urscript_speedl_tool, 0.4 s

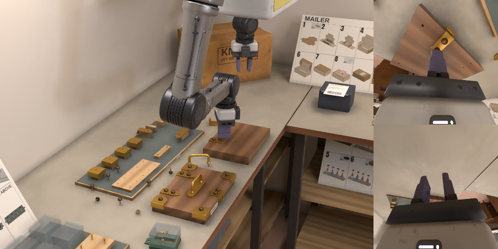R 214 701 1992, 0 100 0, 100 0 4, 30. L 116 792 1598, -1 100 0, -9 0 100, 0. Base. Camera 1648, 0 43 90, 100 1 0

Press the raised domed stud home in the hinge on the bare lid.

speedl(in_tool([0.000, 0.000, 0.000, 0.00, 0.00, 0.00]), a=5) # right
rq_move(174) # right
speedl(in_tool([0.000, 0.001, 0.024, 0.00, 0.00, 0.00]), a=5) # left
rq_move(255) # left
set_base([0.000, 0.000, 0.000])
